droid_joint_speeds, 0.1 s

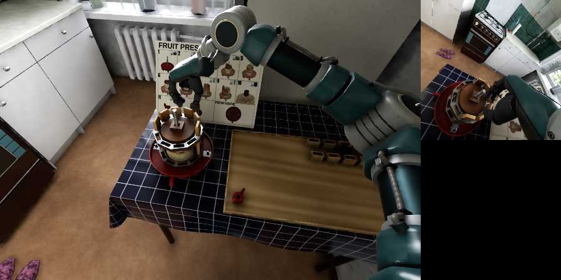R joints 84 25 -70 90 90 -69 -10, 556 79 255, 2 2 -100, 30 95 2, 23, tips 15 28 125, 23 65 126, 6 66 125, -10 41 65, -22 39 58. Torso joints 630. Base. Camera 132 0 598, 65 2 -76, 4 -100 0

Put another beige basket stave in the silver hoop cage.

[-0.16, 0.72, 0.06, 0.50, -0.18, 0.03, 0.37, 0.76, 0.000, 0.000, 0.000, 0.000, 0.000, 0.000, 0.000, 0.000, 0.000, 0.000, 0.000, 0.000, 0.000, 0.000, 0.000, 0.011, 0.000, 0.000, 0.00]
